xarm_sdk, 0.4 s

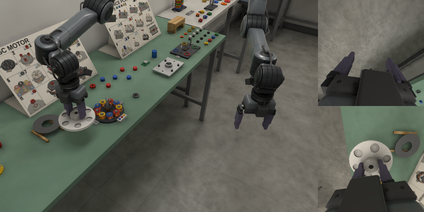R 537 -471 138, 0 0 -100, -34 -94 0, 43. L 569 169 128, 0 0 -100, 0 -100 0, 94. Base. Camera 1244 -185 788, -76 2 -65, 0 100 3
right.set_servo_cartesian([537.4, -471.0, 137.8, 179.9, -0.2, -20.1])
right.set_gripper_position(388)
left.set_servo_cartesian([569.1, 168.9, 127.8, 180.0, 0.1, 0.0])
left.set_gripper_position(850)
base.move(0.0, 0.0, 0.0)

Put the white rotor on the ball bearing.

right.set_servo_cartesian([513.5, -457.8, 138.7, 179.9, -0.3, -19.2])
right.set_gripper_position(299)
left.set_servo_cartesian([569.6, 168.8, 128.1, 180.0, 0.0, 0.0])
base.move(-0.1, -0.1, 0.0)
